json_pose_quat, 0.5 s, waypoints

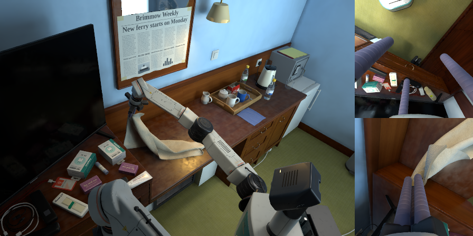R 737 -677 312, 28 -18 -94, -88 -43 -18, 9. L 574 147 481, 0 0 -100, 0 100 0, 116. Camera 453 425 1205, 0 -78 -62, -99 -7 9
{"right": {"position": [0.737, -0.677, 0.312], "rotation": [0.000, 0.829, -0.533, 0.170], "gripper": 0.009}, "left": {"position": [0.574, 0.147, 0.481], "rotation": [0.001, 0.000, -1.000, -0.001], "gripper": 0.116}}

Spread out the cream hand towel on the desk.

{"right": {"position": [0.736, -0.679, 0.316], "rotation": [-0.032, 0.714, -0.678, 0.171], "gripper": 0.005}}
